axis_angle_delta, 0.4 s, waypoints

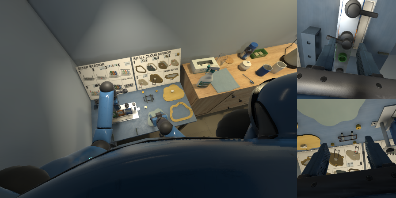R 351 -136 136, 63 3 -78, -5 100 0, 70. L 484 120 170, 0 0 -100, -100 0 0, 43. Base. Camera 91 -15 951, 44 -11 -89, -24 -97 0

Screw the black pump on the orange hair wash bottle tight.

right position: 0.0 0.0 0.0
left position: 0.0 0.0 -0.6; rotation: 0.00 0.00 1.00 50.3
base: 0.0 0.0 0.0
